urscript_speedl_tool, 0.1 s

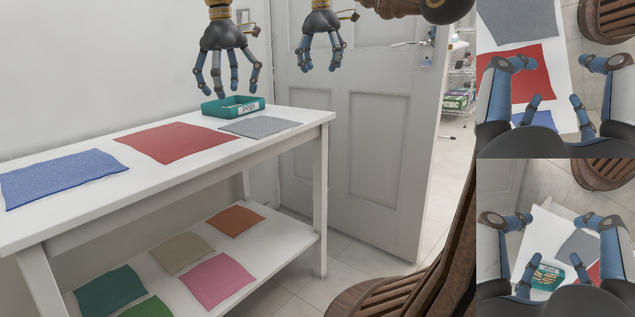R 279 120 1136, 0 100 0, -93 0 -38, 113, tips 0 -72 179, 61 0 179, 0 61 179, -61 0 179. L -42 134 899, 0 100 0, 97 0 -26, 112, tips 0 71 179, 60 0 179, 0 -60 179, -60 0 179. Camera 1107, -3 36 93, 100 9 0

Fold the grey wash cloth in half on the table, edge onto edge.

speedl(in_tool([0.006, 0.078, 0.006, -0.06, 0.05, 0.24]), a=5) # right
rq_move(135) # right
set_thumb([0.000, 0.039, 0.000]) # right
set_index([-0.044, 0.000, 0.000]) # right
set_middle([0.000, -0.044, 0.000]) # right
set_ring([0.044, 0.000, 0.000]) # right
speedl(in_tool([0.037, 0.013, -0.016, 0.01, -0.02, 0.73]), a=5) # left
rq_move(135) # left
set_thumb([0.000, -0.039, 0.000]) # left
set_index([-0.035, 0.000, 0.000]) # left
set_middle([0.000, 0.035, 0.000]) # left
set_ring([0.034, 0.000, 0.000]) # left
